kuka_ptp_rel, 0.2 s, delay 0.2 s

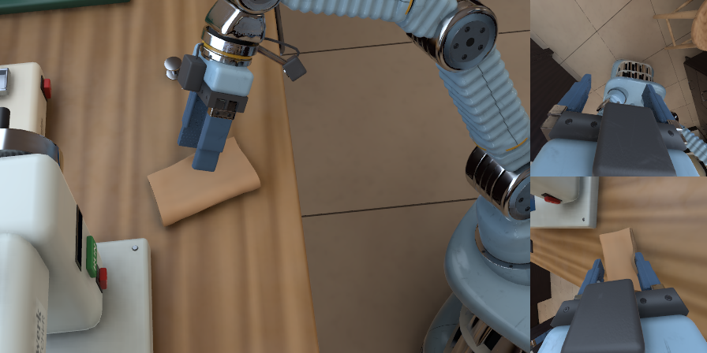R joints 23 3 -1 51 6 85 5, 471 -479 910, 64 11 -76, -40 -80 -45, 58. L joints -35 13 -14 58 -17 115 15, 424 202 866, 0 0 -100, 0 -100 0, 94. Torso joints 158. Camera 850 -4 1808, -38 -36 -85, -64 77 -4

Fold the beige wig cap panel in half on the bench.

R: PTP_REL {A1 -4.52, A2 -1.60, A3 2.34, A4 -3.15, A5 -10.19, A6 5.65, A7 0.52}
R: GRIP(94.0)
